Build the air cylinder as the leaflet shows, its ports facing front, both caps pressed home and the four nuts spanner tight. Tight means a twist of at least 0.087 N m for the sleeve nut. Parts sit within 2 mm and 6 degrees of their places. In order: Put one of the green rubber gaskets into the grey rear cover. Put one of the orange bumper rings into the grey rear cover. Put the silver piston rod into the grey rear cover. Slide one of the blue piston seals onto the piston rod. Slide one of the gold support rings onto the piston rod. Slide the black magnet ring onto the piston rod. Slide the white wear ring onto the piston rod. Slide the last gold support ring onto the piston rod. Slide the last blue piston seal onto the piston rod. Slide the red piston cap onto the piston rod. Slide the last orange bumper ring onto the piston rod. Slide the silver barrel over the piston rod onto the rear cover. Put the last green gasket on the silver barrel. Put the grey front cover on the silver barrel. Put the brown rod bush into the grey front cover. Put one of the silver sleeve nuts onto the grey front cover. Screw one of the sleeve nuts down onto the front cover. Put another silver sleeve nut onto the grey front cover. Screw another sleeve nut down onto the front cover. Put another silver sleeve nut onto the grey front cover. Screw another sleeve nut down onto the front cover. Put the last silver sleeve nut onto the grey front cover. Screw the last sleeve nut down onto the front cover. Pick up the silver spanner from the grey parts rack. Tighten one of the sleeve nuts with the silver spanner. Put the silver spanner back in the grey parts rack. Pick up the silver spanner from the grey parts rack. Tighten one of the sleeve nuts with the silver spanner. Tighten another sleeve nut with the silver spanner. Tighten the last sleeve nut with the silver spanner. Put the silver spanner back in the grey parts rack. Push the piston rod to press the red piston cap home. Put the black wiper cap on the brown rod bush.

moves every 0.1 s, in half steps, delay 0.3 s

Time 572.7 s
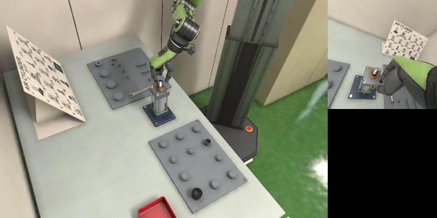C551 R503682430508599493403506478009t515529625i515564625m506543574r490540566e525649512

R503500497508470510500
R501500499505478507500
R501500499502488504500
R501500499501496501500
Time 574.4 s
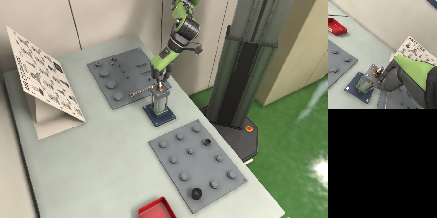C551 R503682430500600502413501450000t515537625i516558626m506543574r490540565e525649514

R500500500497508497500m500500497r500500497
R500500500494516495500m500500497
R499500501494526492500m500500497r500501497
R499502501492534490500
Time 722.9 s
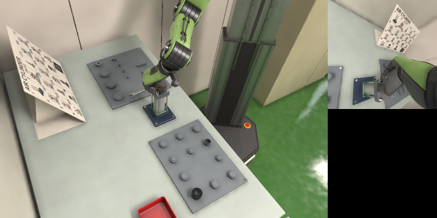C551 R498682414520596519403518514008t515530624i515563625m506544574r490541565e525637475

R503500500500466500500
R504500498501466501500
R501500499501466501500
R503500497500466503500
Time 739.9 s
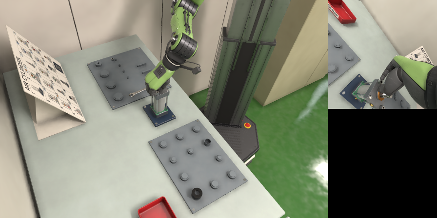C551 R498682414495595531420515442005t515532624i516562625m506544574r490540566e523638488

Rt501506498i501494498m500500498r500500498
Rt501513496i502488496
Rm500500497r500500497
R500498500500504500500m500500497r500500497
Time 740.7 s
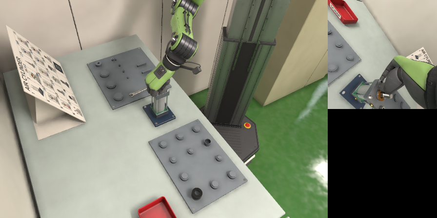C551 R498682414497595531418515444000t516536623i516558625m506544569r490541561e523638487

R499500501497534497500
R499500501497534497500m500500497r500501498
R499500501497534497500
R499500501499534499500i502490496m500501498r500501499
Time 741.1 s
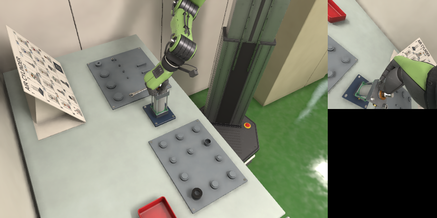C551 R498682414506596528409517463000t516537623i516558625m506544566r490541558e524638484

R499500501499532499500
R499500501499534499500
R499498501500534500500
R499500501500534500500
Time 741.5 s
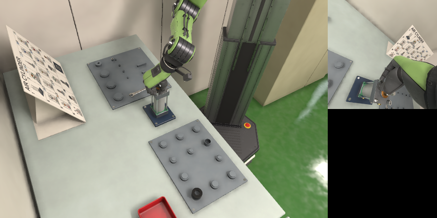C551 R498682414514596524403518485000t516537623i517558624m506545563r490542556e524638480

R500500500500534500500
R500498500500530500500
R500498500501524501500i500494499r500501499
R500498500501516501500t501504499i500497499
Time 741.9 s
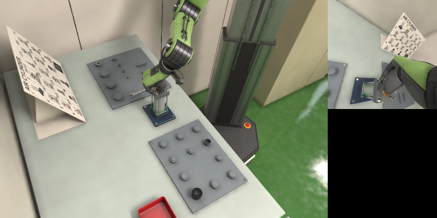C551 R498682414519596520402518510000t515539623i517555623m506545563r490543556e525637476

Rt501500500i500500499r500499500
R501500501500502500500t500496500i500503500m500500501r500499501
hold
hold
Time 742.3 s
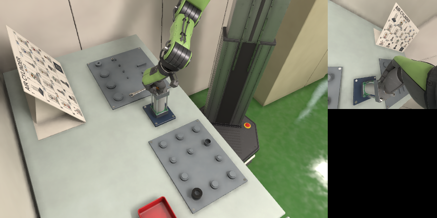C551 R498682414522596518404517522000t515539623i517555623m506545563r490543556e525637473

hold
R501500499500496500500t500498501i500502501m500499503r500499503
R501498499500488500500t500496501i499504501m500499506r500499505
R500498500500480500500t500496501i499504501m500500506r500498506
R500500500500472500500t500497501i499504501m500500506r500499505
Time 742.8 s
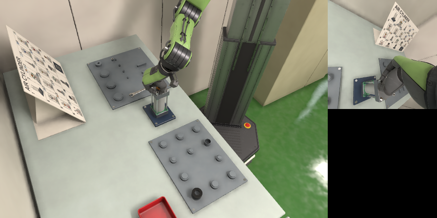C551 R498682414522596518404517522001t515535623i517557624m506545564r490542557e525637474

R501500499500466500500m500500504r500499504
R501500499500466500500m500500503
R503500500500466500500t500499500m500500502r500500502
R504500498501466501500
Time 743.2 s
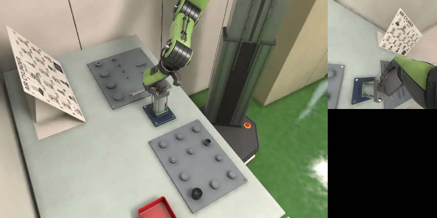C551 R498682414519596521402518506007t515531624i516563625m506544572r490540564e525637477

R503500497501466501500
R501500499500466503500
R503500500502466504500
R503500500503466503500
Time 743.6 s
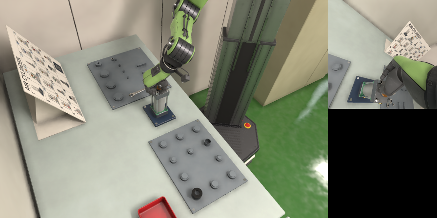C551 R498682414513596525403518482009t515530624i516563626m506544574r490540566e524638481

R503500497503468503500
R504500498503468503500
R504500498503470503500t501503499i500497499
R503502500503476503500t501507498i501493498m500500498r500500498
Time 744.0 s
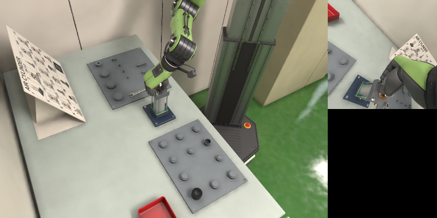C551 R498682414504596529410516459009t515530624i516563626m506544574r490540566e524638485

R501502501501486501500t500502500i500498500m499500500r500500499
R501500499500494500500t500504499i500496499m500500499r500500499
R501500499500498500500t500507498i501492497m500500497r500500497
Rt501510497i502490496
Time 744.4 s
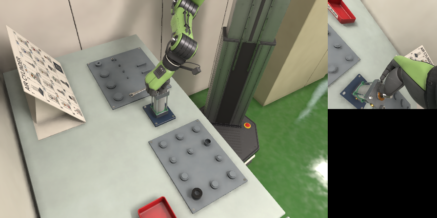C551 R498682414496595531419515444004t515533623i516560625m506544574r490540566e523638487

Rm500500497r500500497
Ri501492498m500500497r500500497
R501498501500504500500m500500497
R500498500499512499500m500500497r500501497
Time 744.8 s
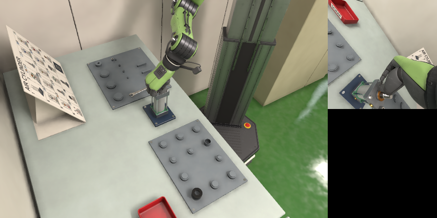C551 R498682414495595531420515441000t515536623i516558624m506544571r490540562e523638488

R500500500497520497500i501490497m500500497r500501497
R500500500497528497500
R499500501498532496500t501509498m500500497r500501498
R499500501498532496500
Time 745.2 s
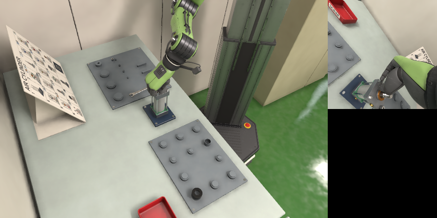C551 R498682414497595531417515446000t515536623i516558625m506544567r490541559e523638487

R499500501497532497500
R499500501497534497500i502490497m500501499r500501499
R499500501497534497500
R499500501499534499500
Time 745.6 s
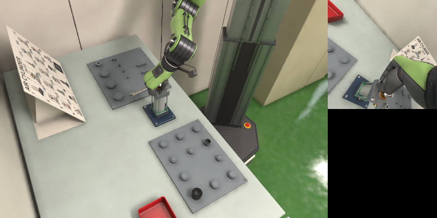C551 R498682414507596528408517465000t515536623i516558625m506544564r490542556e524638483

R499500501499534499500t502510497i502489496
R499500501500534500500
R500500503501534499500
R500500500500534500500
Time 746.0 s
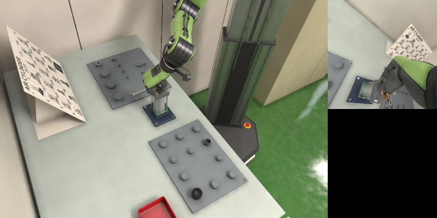C551 R498682414515596524402518489000t515536624i516558625m506545563r490543555e524637479

R500502500500530500500
R500500500501526501500
R501500501503516500500t500503499i500497499
Rt500497501i499503501
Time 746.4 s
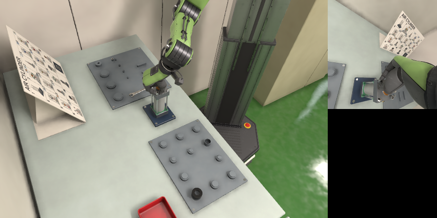C551 R498682414520596519402518513000t516536624i517557625m506545563r490543555e525637475

R500500500500502500500t500495501i499505501r500500501
Rt500494501i499506501m500500501
Rt500495500i500505500m500499504r500499504
Ri499504500m500500506r500499505
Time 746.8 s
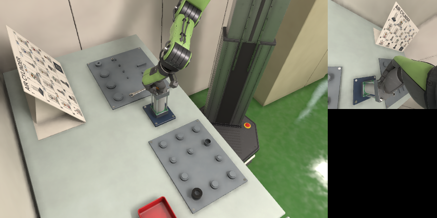C551 R498682414522596518404518523000t516537623i517556624m506545563r490543555e525637473

R501500499t499498500m500500506r500499505
Rt499498501m500500505r500499505
Rm500499505r500499504
Rt500499500r500499503
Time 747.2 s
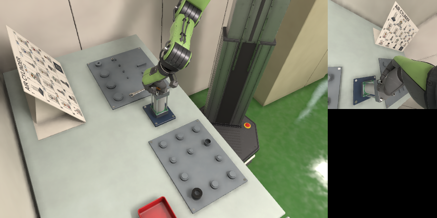C551 R498682414522596518404518523007t516532624i516563625m507545568r490542560e525637473

Rr500499502
hold
hold
R500498500500492500500
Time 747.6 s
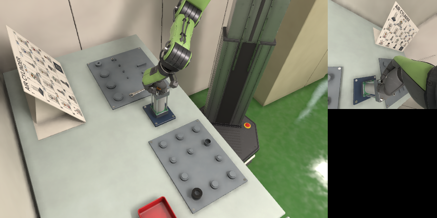C551 R498682414522596518404518523008t515530624i515563625m507544574r490540566e525637473

R500498500499482501500
R501498501497474500500
R501500501500470500500
R503500500500466500500
R503500497500466500500
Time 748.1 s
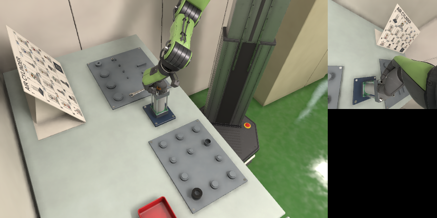C551 R498682414521596519403518517008t515530624i515563625m507544574r490540566e525637474

R503502497500466500500
R503500497501466501500
R503500500501466501500
R503498500503466503500
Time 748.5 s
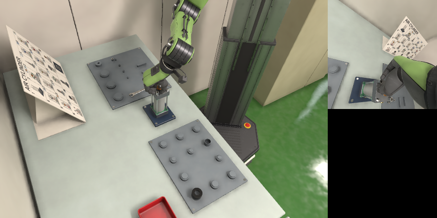C551 R498682414515596523402518491009t515530624i515563625m507544574r490540566e524637480

R503500500503466503500
R503500497502468504500
R503502497503468503500
R503502500504468504500t500502500i500499500
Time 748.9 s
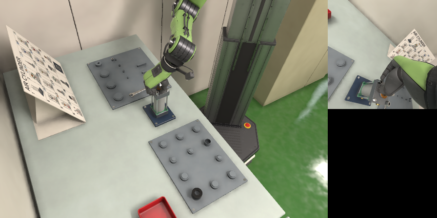C551 R498682415507596528407517467009t515530624i515563625m507544574r490540566e524638484

R503500500503472503500t500503500
R503502500502480504500t500502500
R503502500501490501500t500503500i500498500m499500500
Rt501507498i501493498m499500498r500501498
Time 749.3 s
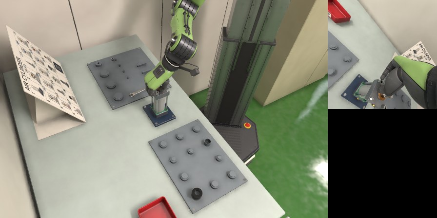C551 R498682414498595531417516447007t515531624i516563625m507544574r490540566e523638487

Rt501512497i502489497m500500497r500500497
Rt500507498i501493498m500500497r500500497
Rt500509497i501491497m500500497r500500497
Rt501509497m500500497r500500497
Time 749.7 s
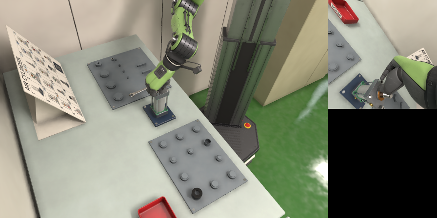C551 R498682414495595532420515441001t516536623i516559624m506544573r490541565e523638488

R500500500499508499500t501509497m500500497r500500497
R499500499497516497500m500500497r500500497
R499500499497524497500m500500497r500501497
R497500500497530497500m500500497
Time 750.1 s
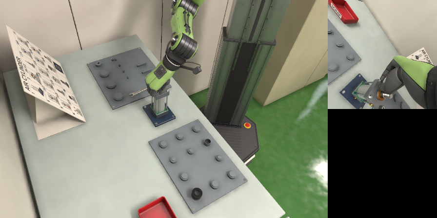C551 R498682414495595531420515442000t516537623i516558624m506544569r490540561e523638487

R497500500497532497500
R499500501497534497500m500501498r500501499
R499500501497534497500
R499500501499534499500
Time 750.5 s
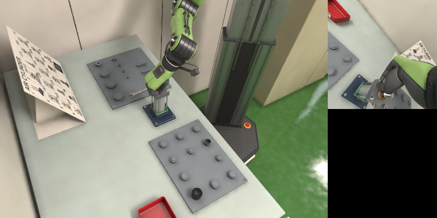C551 R498682414502596530412516455000t516537623i516558624m506544565r490541557e524638485

R499500501500534497500m500500499r499501499
R499500501499534499500
R499500501499534499500
R499500501500534500500
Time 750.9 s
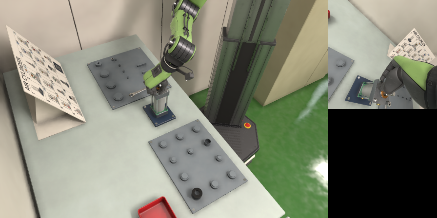C551 R498682414512596525404517480000t516537623i516558624m506545563r490542557e524638481

R499500501500534500500
R499500501500532500500
R499500501503528500500
R500498500503522500500t501505498i501496499
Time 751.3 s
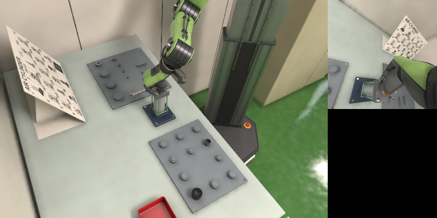C551 R498682414519596521402518504000t516537623i516558624m506545563r489543556e525637476

Rt500502500i500499500
Rt500498500i500501500m500500501
Rt500496500i500503500
Rt500497500i500502500
